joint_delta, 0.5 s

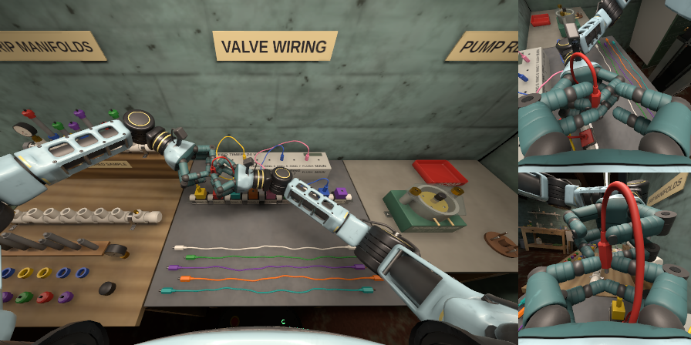R joints 38 14 -56 79 140 -45 -12, 456 152 202, -6 98 17, 100 4 9, 6, tips 19 -9 105, 19 13 106, -19 4 109, -19 -4 109. L joints 85 57 -92 90 149 -77 1, 441 128 224, -33 -81 -48, -93 37 1, 23, tips 19 19 109, 19 -20 110, -19 -15 105, -19 19 109. Torso joints 692. Base. Head 0 49. Camera 132 1 590, 66 0 -75, 0 -100 0

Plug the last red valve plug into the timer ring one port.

R498499494510495507501494t500513489i500476477m500476471r500524470 L500489502487500496492496t500500500i500503499m500463510r500501500
